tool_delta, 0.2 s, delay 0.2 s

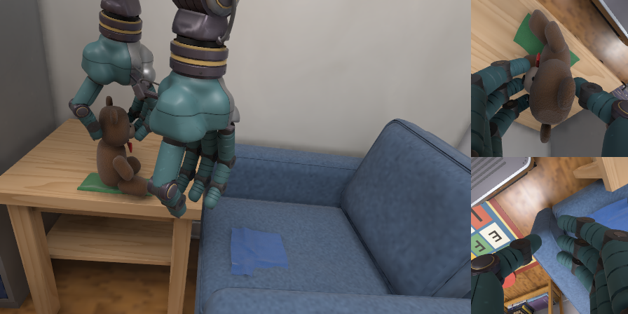R -39 338 448, 1 100 0, 45 -1 90, 26, tips 0 -29 232, 37 26 235, 0 26 234, -37 26 235. L -258 338 700, -12 98 13, -74 0 -68, 80, tips 0 51 231, 37 -45 234, 0 -57 234, -37 -43 235. Camera 1128, 7 47 88, 99 -15 0

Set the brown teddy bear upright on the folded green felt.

R500500500500500500501t500500500i500500500m500500500r500500500 L500500499500500500483t500491498i500505499m500503500r500509498
